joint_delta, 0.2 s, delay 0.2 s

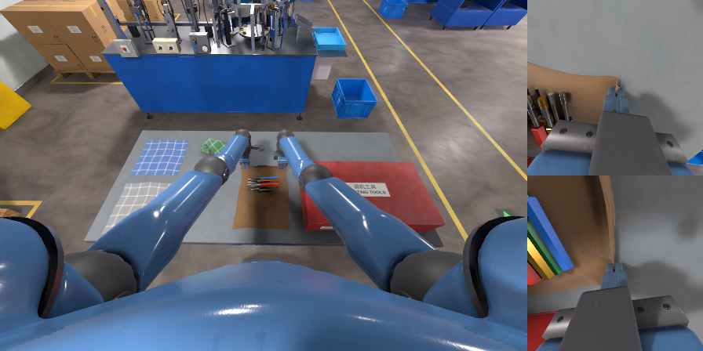R joints -11 49 26 0 -74 -79, 660 -98 813, 0 1 -100, 100 0 0, 2. L joints -12 53 17 0 -70 101, 664 95 813, 1 0 -100, 100 0 1, 2. Torso joints 705. Base. Head 0 58. Camera 97 0 1617, 53 0 -85, 0 -100 0

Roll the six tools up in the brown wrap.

R499494515495490502498 L501490522500487499498 B500500500
